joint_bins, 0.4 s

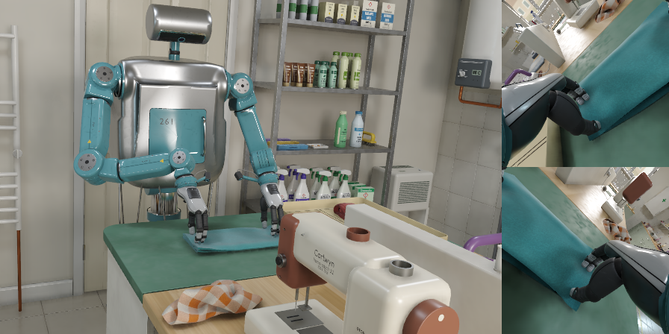R joints 34 14 -57 101 2 -85 58, 456 -40 885, 0 0 -100, 100 2 0, 50, tips 15 14 124, 21 79 125, 4 79 125. L joints 11 22 -23 113 6 -77 30, 453 202 884, 1 0 -100, -100 -2 -1, 49, tips 15 -15 124, 21 -79 125, 4 -79 125. Torso joints 386. Base. Camera 1829 -558 1417, -88 43 -21, 43 90 7

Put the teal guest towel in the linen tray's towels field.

128 128 128 126 128 130 128 126 128 130 128 128 126 128 128 127 128 128 128 128 127 128 129 128 124 128 126 128 128 130 128 128 130 127 128 128 128 128
